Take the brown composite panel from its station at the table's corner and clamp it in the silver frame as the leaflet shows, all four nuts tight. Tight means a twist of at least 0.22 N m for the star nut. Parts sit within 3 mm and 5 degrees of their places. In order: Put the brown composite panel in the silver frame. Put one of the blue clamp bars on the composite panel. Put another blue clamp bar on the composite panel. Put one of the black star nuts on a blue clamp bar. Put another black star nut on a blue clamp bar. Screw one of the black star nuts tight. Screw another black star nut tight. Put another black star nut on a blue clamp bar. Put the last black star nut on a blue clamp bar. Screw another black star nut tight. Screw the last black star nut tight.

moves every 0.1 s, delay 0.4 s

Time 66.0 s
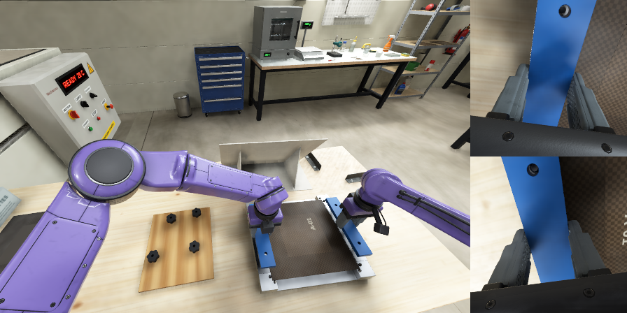C542 R602651325500600500401500490043e637582250 L526650318500600499599500511044e455555299

L500499499
hold
hold
hold
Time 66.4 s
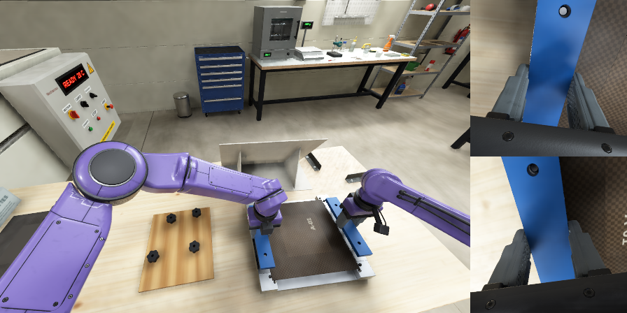C542 R602651325500600500401500490043e637582250 L526652318500600499599500511044e455556299

R499506500 L500506500
R499514499 L500513501
R499520499 L499519501
R499519499 L499518501
R499512499 L499512500
L499505500501500500500
hold
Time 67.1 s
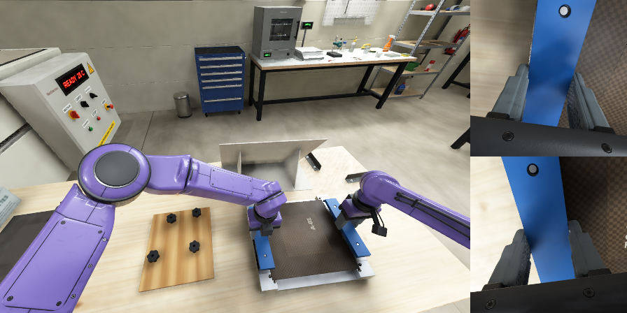C542 R602654325500600500400501490043e637582251 L526655318500600499599500511044e456558300

R500500500500500500514 L499502499501500500515
hold
L499502499
hold
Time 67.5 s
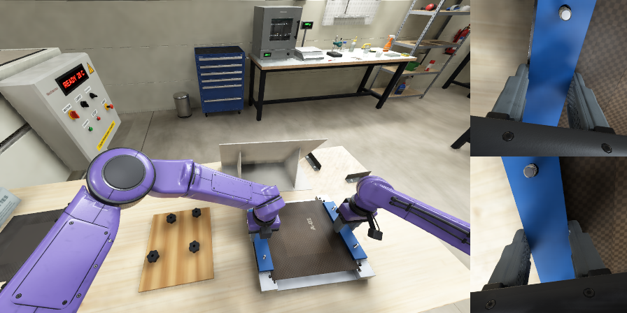C542 R601659325500600500400500490043e637584251 L526659318500600499599500511044e456560300

hold
L500500500
R500498500 L500498500
R500488499 L501488500
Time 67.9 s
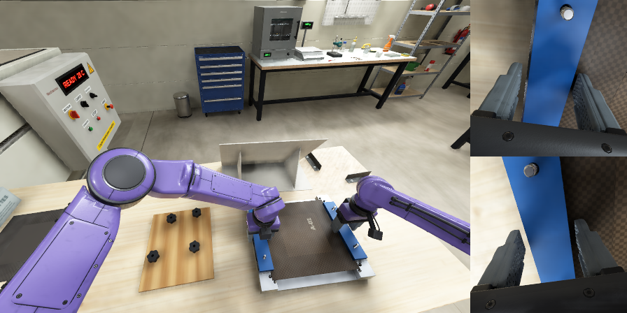C542 R602659325500600500400500490057e637584251 L526659318500600500599500511059e456561300

R499475499 L501475500
R496460499500498500500 L499460500e492475493
R489452499500493500500 L492453499500499500503e486469491
R469462497500480500500 L474458504
R448479496499466500503 L453471508499499500494
R433494495499455499500e490524533 L436483514499499500500
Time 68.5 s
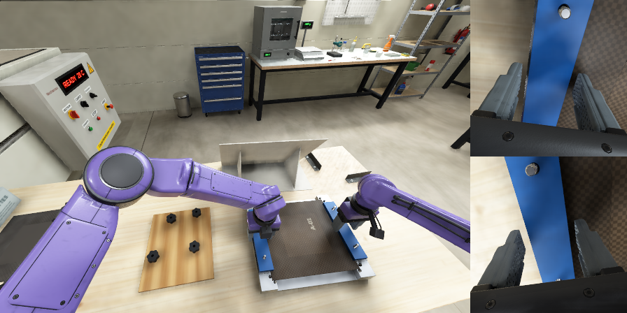C542 R601656325500600500400500490057e637583250 L526656318500600500599500511059e456559300

R427500495499450499497 L428491516499498500493
R425503493500449500500 L425494515
R424503491500449501497 L426495512500498501500
R423502490500450501500e469530549 L425497512500498501500
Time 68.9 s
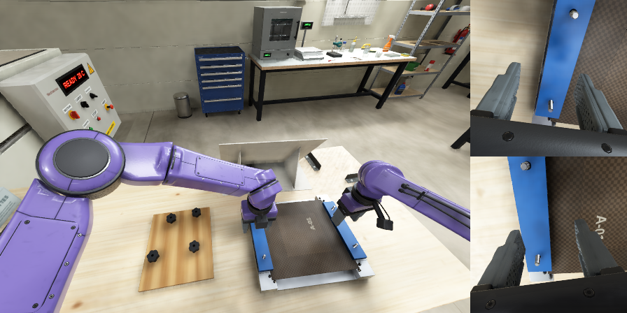C542 R593643324500600501404500471057e636582253 L519642320501600500599499512062e447549298

R422501490500450500500e462530551 L424498514
R421501491500449500500e454529551 L423500515499498501500
R422501492500449500500e448525549 L423501516499498501496
R422501491500449501500e442523545 L423500514500498501500
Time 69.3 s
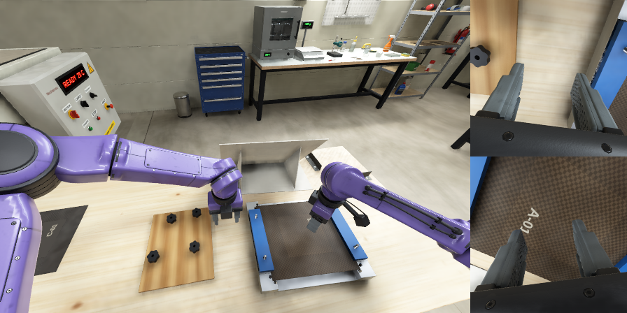C542 R568643322500600500438500422053e631592267 L495639324501600500599499513055e427545293

R422500490500450501497e437520541 L423497513500498501500
R422500490500450501500e432519535 L423495513
R422500491500450501500e429517529 L423496513500498501500
R422501492500450501500e426518521 L423496514500498500500
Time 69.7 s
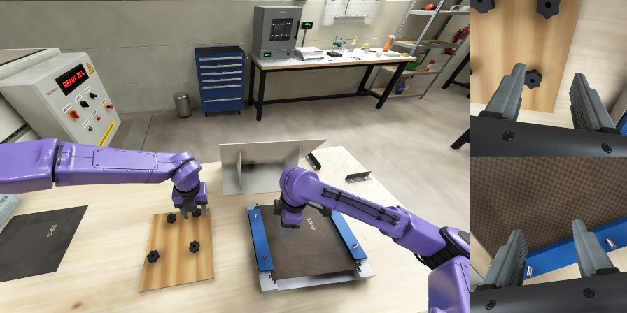C542 R541644319500600500494500400053e616602285 L469638330501600500599499516051e408544285

R423501492500450501497e426512516 L423495515500498500497
R424502492501450501500e427507510 L423496515500498501507
R425503492501450501500e429501505 L423498513500498501500
R428510493501452501500e430508495 L424500512500498501500
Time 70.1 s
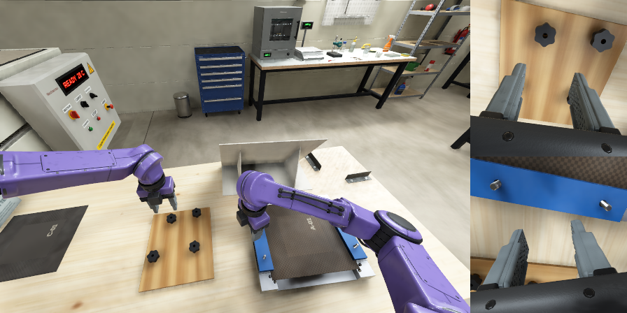C542 R515644316500600499552500415050e593609298 L443637334501600500598499518051e395546275

R433517494500457501500e435515485 L428500511500498501500
R453525496500470501500e454522480 L440499510
R475527498500484501500e476522482 L455498507500499501503
R493521500501494502500 L474498504
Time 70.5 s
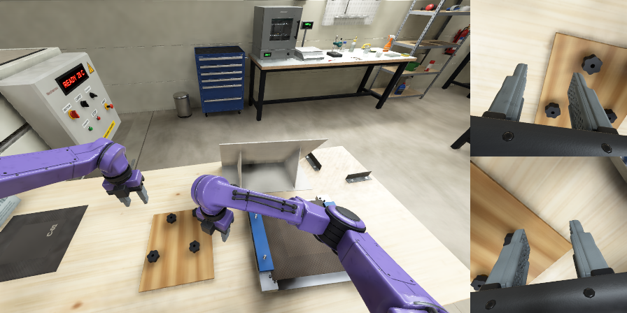C542 R488644314500600499592499460047e567611303 L417635340501600500598498520048e387549267

L489499501500499501495
L497499501
L499500500500500501500
hold
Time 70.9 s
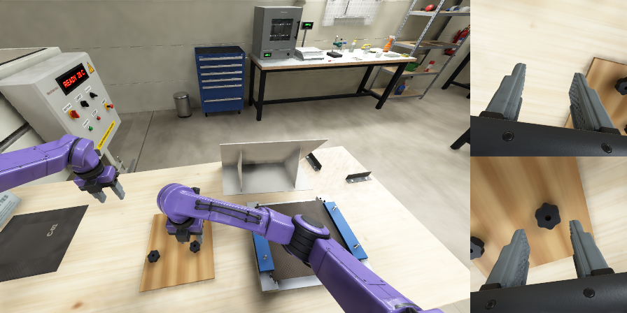C542 R470651312501600499600499500047e550616298 L396635343502600500598498522051e384552264

hold
hold
hold
R501500500
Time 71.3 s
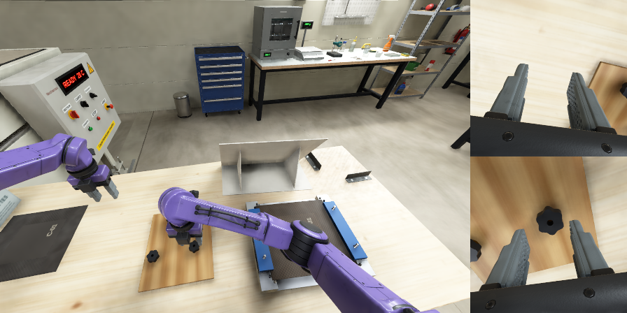C542 R469654313499600500600501502047e549618297 L393634344501600500597499522046e383553264

R501502500 L502500500
R501508499499500499500 L511503499
R502516499 L523505498
R502522499 L541509495
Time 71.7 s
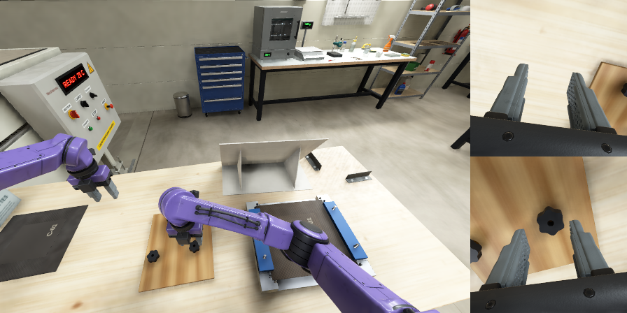C542 R469654313499600500600501502047e549619297 L393634344501600500598499522046e383553264

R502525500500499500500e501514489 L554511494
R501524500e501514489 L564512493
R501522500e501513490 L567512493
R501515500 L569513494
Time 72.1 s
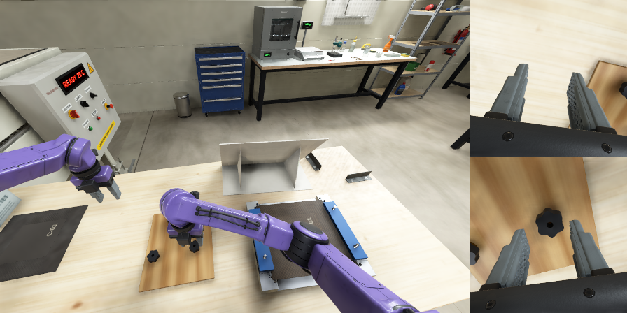C542 R470656313500600499600500502047e550619296 L396635343501600500598499522046e384552264

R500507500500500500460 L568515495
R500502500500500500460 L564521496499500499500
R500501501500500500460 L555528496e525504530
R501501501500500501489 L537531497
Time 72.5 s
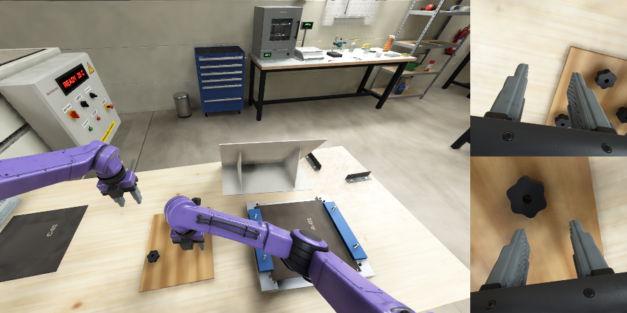C542 R470665312500600499600500503047e550624293 L416640341500600500598500522046e387551269

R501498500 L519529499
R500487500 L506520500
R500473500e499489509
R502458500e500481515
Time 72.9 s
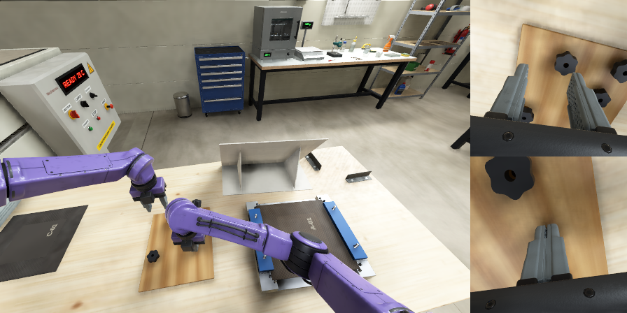C542 R470666313500600499600500503000e549625292 L438646339500600499598500522046e395551279

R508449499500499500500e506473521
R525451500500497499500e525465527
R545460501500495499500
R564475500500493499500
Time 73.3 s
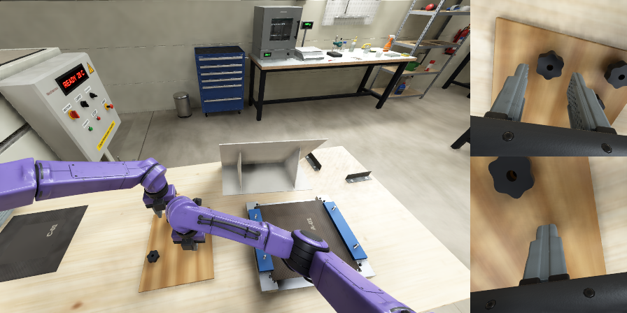C542 R470663313499600499600501503000e550623294 L443654339501600499598499522046e399554283

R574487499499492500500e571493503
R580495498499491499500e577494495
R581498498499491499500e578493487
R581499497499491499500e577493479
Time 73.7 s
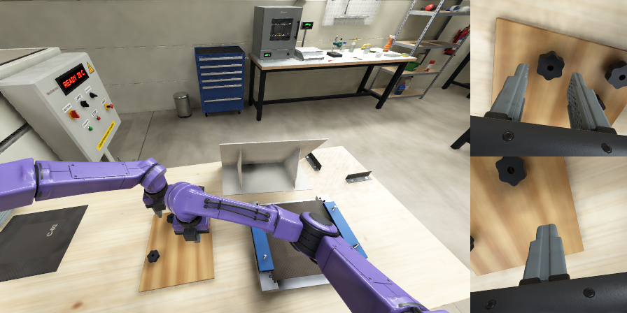C542 R477647313500600500600500506000e557613302 L443654339501600499598499522046e399554284

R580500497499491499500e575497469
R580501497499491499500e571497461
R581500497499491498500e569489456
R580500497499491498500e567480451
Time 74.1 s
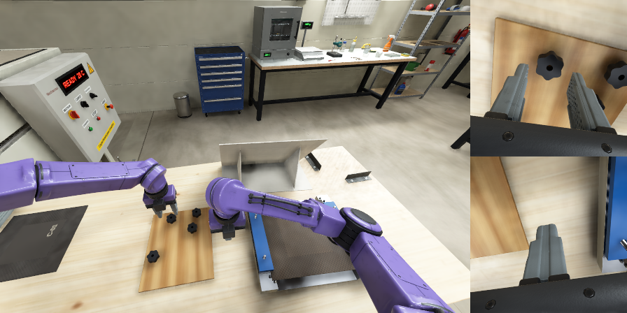C542 R503643312499600500599501515000e583611301 L442654339501600499598499522046e398554283

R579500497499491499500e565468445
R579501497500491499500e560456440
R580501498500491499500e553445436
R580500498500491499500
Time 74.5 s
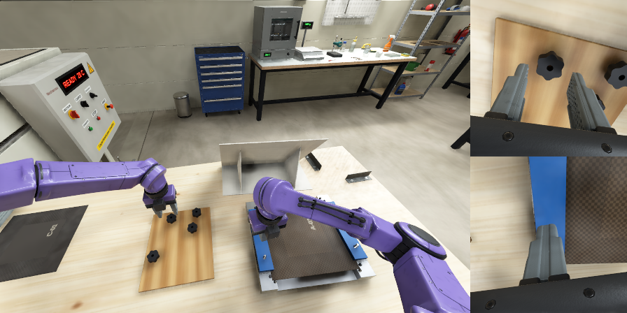C542 R530643311499600500597501526000e608610288 L442654339501600499598499522046e398554283

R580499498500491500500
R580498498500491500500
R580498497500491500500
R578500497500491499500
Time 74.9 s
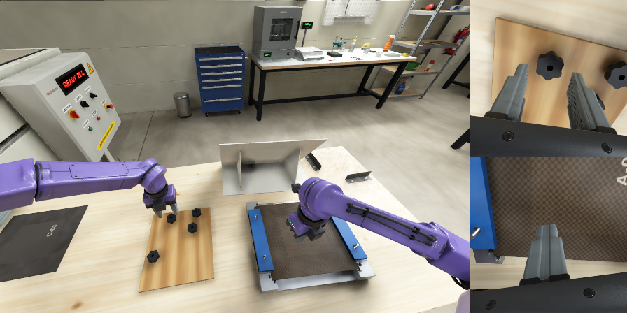C542 R557643310500600500593500536000e629596268 L442654339501600499598499522046e398554283

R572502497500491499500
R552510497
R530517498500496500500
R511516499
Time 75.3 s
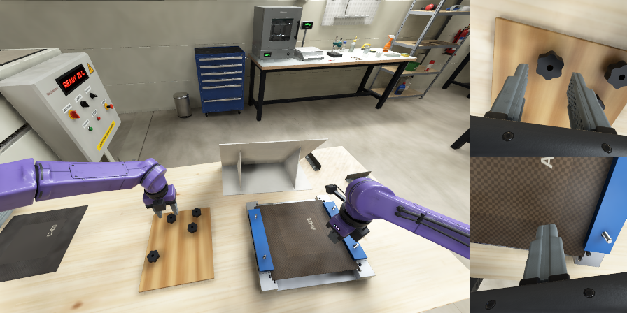C542 R585643310500600499589501545000e638577245 L442654339501600499598499522046e398554284

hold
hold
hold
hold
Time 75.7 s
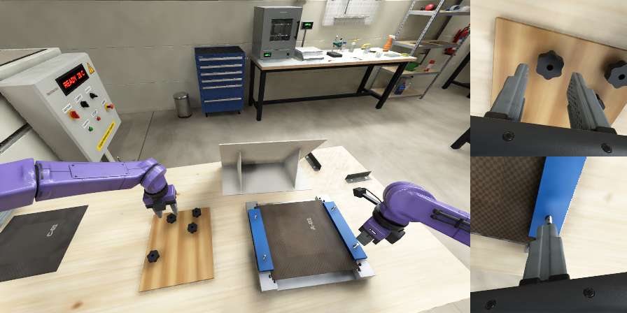C542 R605646309500600500585500553000e637569234 L442654339501600499598499522046e398554284

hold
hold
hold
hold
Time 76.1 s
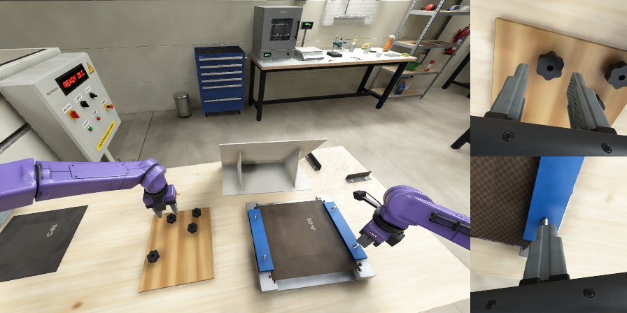C542 R606648308500600500585500553000e638570234 L442654339501600499598499522046e398554283

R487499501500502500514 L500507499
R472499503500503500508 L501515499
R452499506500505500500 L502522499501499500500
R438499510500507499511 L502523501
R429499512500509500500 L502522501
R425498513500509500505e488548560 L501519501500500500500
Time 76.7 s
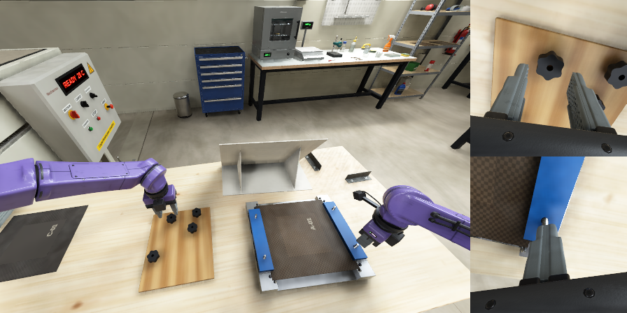C542 R605648309500600500585500553000e637570234 L442655339501600499598499522046e398554284

R423499511500509500500 L500512500
R421500510500509500505 L500506500500500500460
R420499510500510500500 L500502500500500500460
R420497511500510500504e453533567 L500501500500500500469
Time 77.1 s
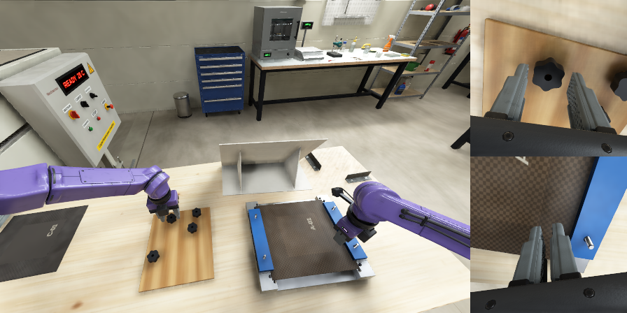C542 R586648312500600499589500546011e638579247 L443662339501600500597499523046e400558286

R419496512500510500500e446525564
R418496513501509500504e440517560 L499500500
R418497511501509501500e435509554 L499489500
R419498510501509501505e433505546 L498475500
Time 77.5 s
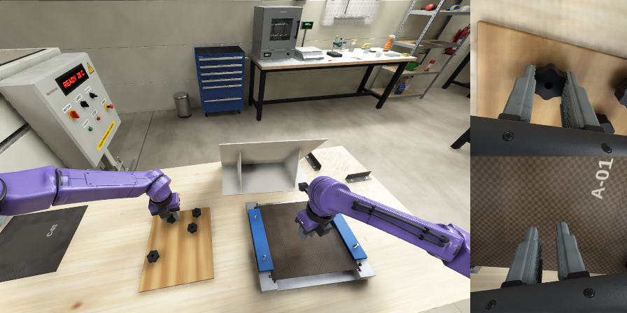C542 R559647316500600499593500536020e629596270 L443665339501600500597499523031e400559287

R422499508500510501500e432502538 L495457501
R423500509501510501504e431500531 L487447500
R422499511501509501500e428498525 L470447502
R419498513501509501505e423496519 L452455504
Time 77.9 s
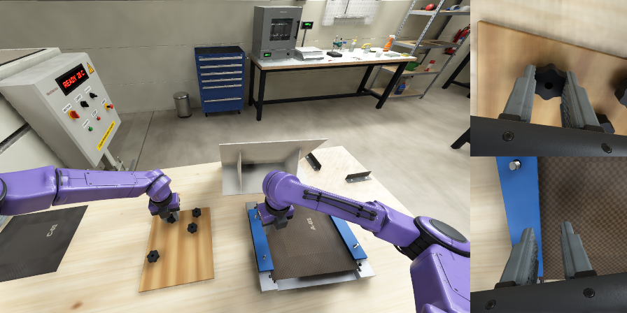C542 R531646320501600499597500525028e608602292 L443665339501600500597499523031e400559287

R419498513500509501500e420494512 L436466506
R420501513500510501504e423495503 L430475506
R425508512501509501500e426497495 L439483505
R433515510501508501500e432500488 L455489503
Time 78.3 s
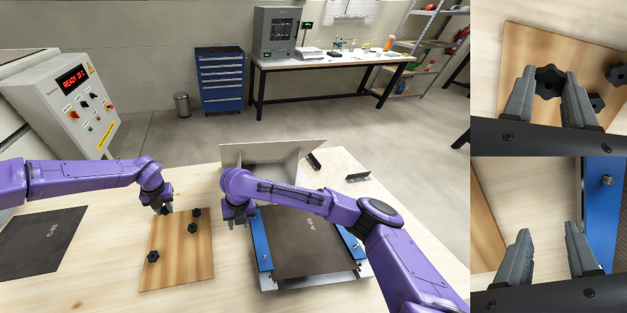C542 R504646323501600499599499514037e584602304 L439649340501600501597499523031e396552280

R454523507501506502500e452506487 L474494501
R475526504e474511489
R492521503
hold
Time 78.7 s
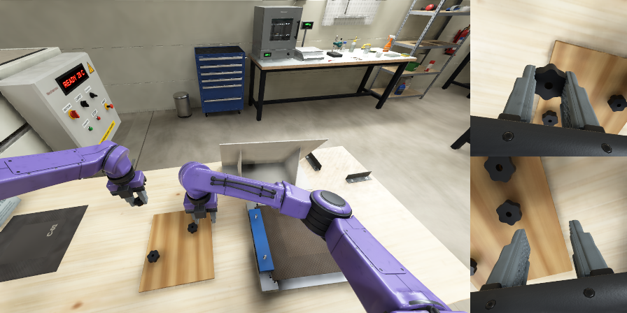C542 R477646328501600498600499504046e557600307 L418639342502600500597498523031e388550270

hold
L500500500
hold
R500501499
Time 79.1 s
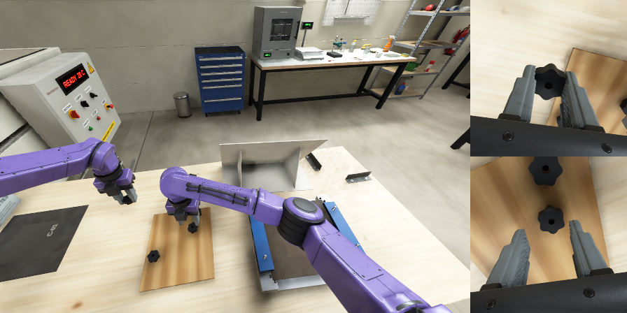C542 R464654330501600499600499498046e543602303 L411637342501600500597499523031e387551268

R502508498
R503516497500501500500
R503522497
R502524498e501512495
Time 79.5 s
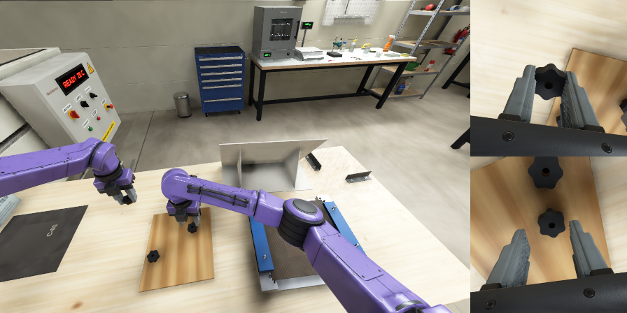C542 R464655330500600499600500498046e543603303 L411637342501600500597499523031e387551268

R501522499e500512495
R501518500e500511495
R500512500
hold
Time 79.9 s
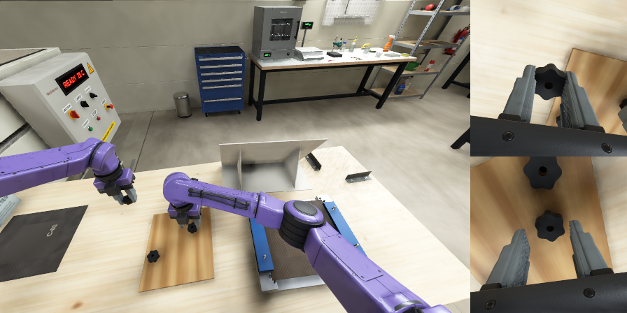C542 R465659329500600499600500498046e544605302 L411637342501600500597499523031e386551268

hold
hold
R500499500501500500460
R500500500501500500460
